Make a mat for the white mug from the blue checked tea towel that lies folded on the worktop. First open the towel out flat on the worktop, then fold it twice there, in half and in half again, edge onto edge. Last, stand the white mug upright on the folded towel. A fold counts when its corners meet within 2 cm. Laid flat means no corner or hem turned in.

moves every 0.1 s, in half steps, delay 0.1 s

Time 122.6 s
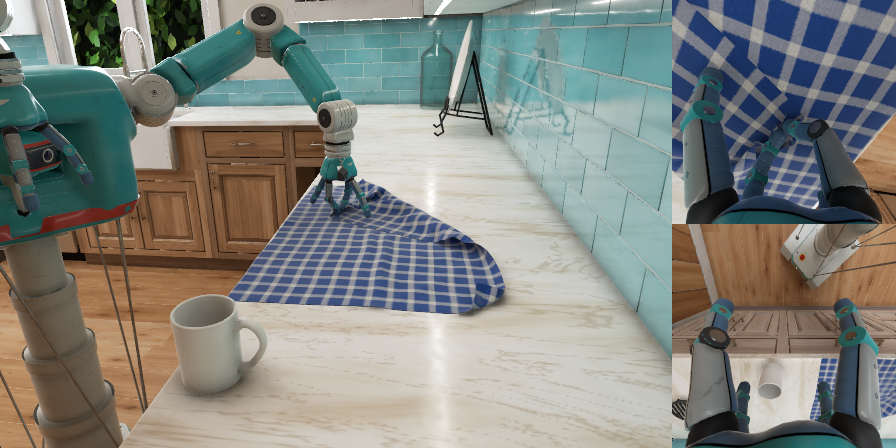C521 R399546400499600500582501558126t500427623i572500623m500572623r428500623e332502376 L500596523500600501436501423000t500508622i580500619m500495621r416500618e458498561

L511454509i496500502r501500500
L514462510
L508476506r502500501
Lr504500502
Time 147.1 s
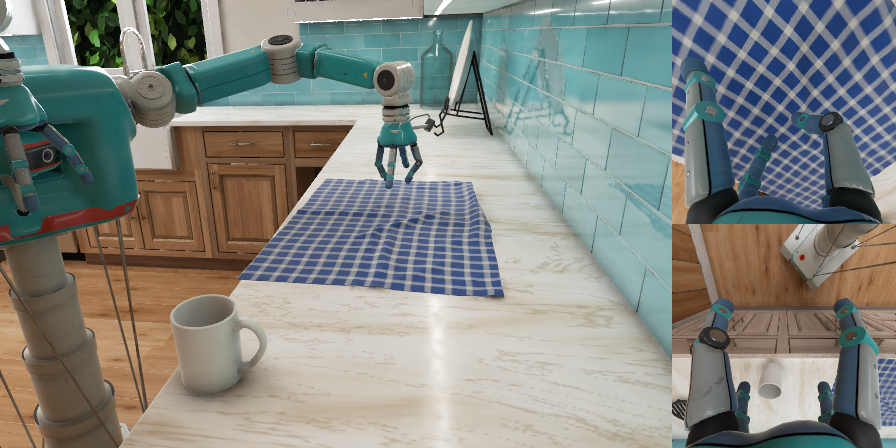C521 R399546400499600500582501558126t500427623i572500623m500572623r428500623e332502376 L532578517504600498595495469026t500520623i592500612m500481623r405500610e469515554

L477508605504494505500i502500498
L479510605501494504500
L479510605501494502500
L479512605500492500500i504500497
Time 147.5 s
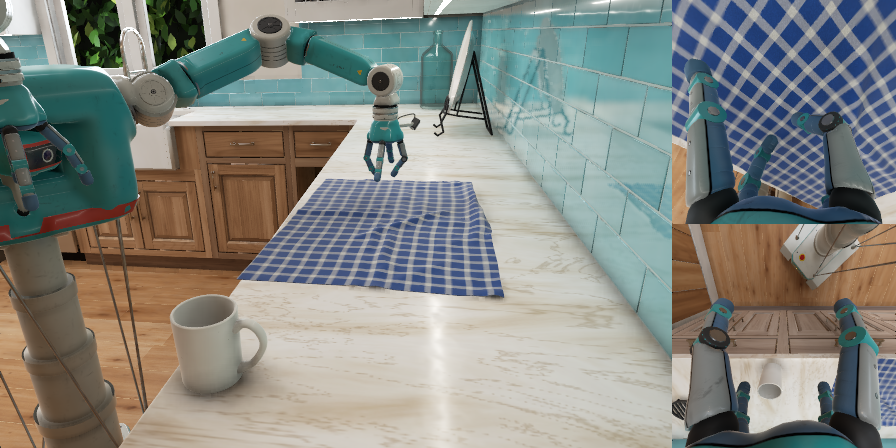C521 R399546400499600500582501558126t500427623i572500623m500572623r428500623e332502376 L527581540500600500596500473026t500520623i590500614m500481623r405500610e462505560

L479512605500492500500
L481512606500494500500e486490513
L481512606500494500500i503500497
L481512604500494500500i503500497
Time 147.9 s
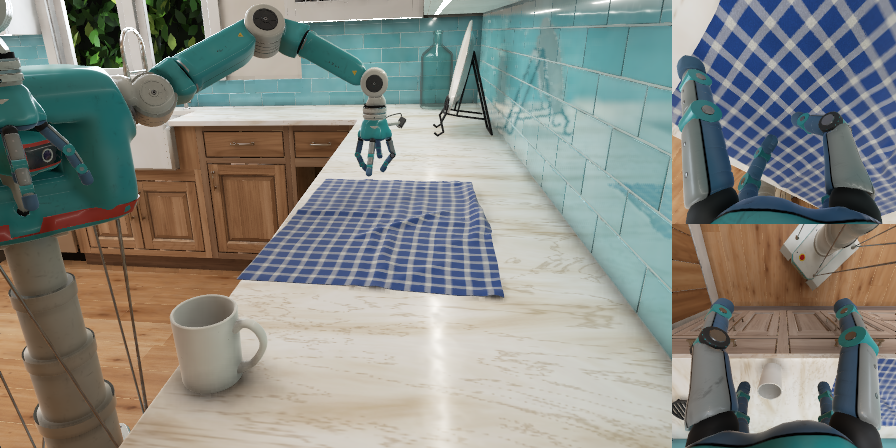C521 R399545400499600500582501558126t500427623i572500623m500572623r428500623e332502376 L523583561500600500598500478026t500520623i593500611m500481623r405500610e458499562

L480512602502494499500i503500497
L480512591502494499500
L485508568
L491504543500498500500
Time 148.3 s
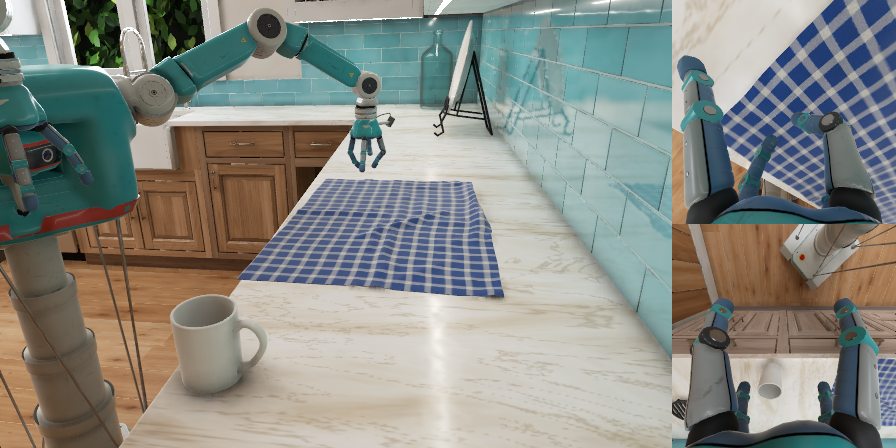C521 R399546400499600500582501558126t500427623i572500623m500572623r428500623e332502376 L519587585501600500599499483026t500520623i593500611m500481623r405500610e457501564

L496500518
hold
hold
hold
hold
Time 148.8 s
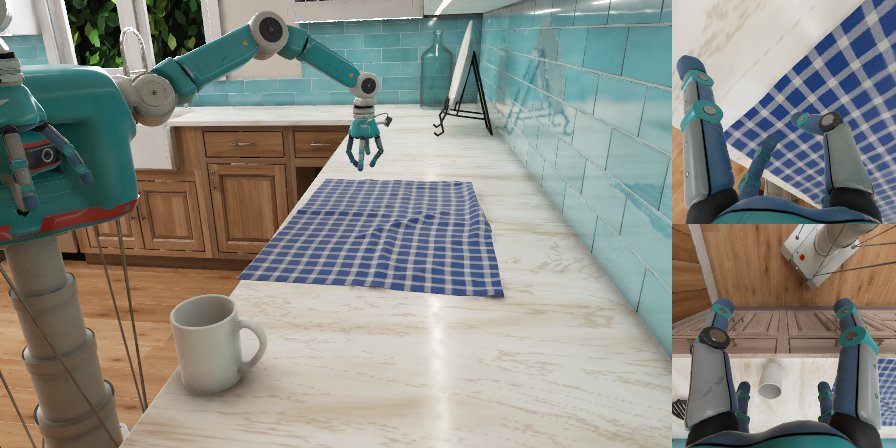C521 R399546400499600500582501558126t500427623i572500623m500572623r428500623e332502376 L518587588501600500599499483026t500520623i593500611m500481623r405500610e457502564

L500500500
hold
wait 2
L488512489
L477526476
